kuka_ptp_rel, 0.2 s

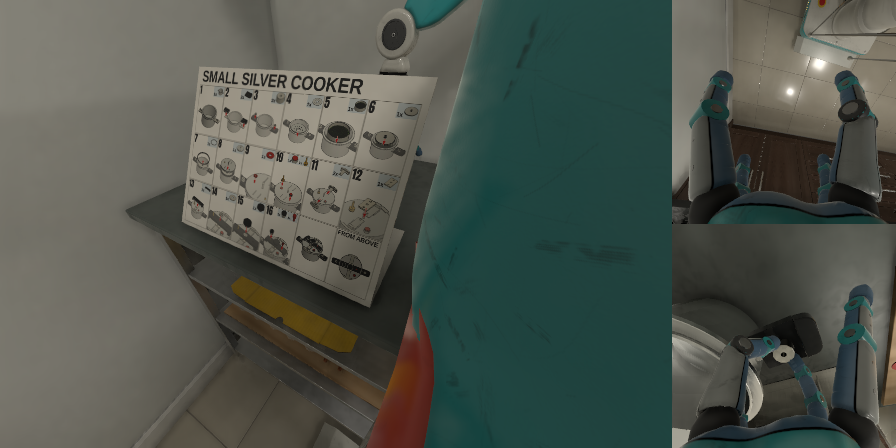R joints 36 108 -72 107 100 -51 -110, 286 -585 96, 0 0 -100, -45 90 0, 17, tips 0 -15 123, 85 0 118, 0 15 123, -84 0 117. L joints 63 82 -69 140 -95 80 -48, 299 297 166, 0 0 -100, -50 -87 0, 126, tips 0 73 123, 73 0 123, 0 -73 123, -73 0 123. Torso joints 505. Base. Head -60 38. Camera 119 -75 291, 39 -68 -62, -87 -50 0

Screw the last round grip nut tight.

R: PTP_REL {A1 -0.32, A2 -0.01, A3 0.39, A4 0.22, A5 -0.14, A6 -0.02, A7 15.49}
R: GRIP(2.3)
R: SET_index({index_x -1.1, index_y 0.0, index_z 0.1})
R: SET_ring({ring_x 4.1, ring_y 0.0, ring_z 2.7})
L: PTP_REL {A1 -0.02, A2 0.02, A3 0.00, A4 -0.03, A5 0.00, A6 -0.02, A7 -0.05}
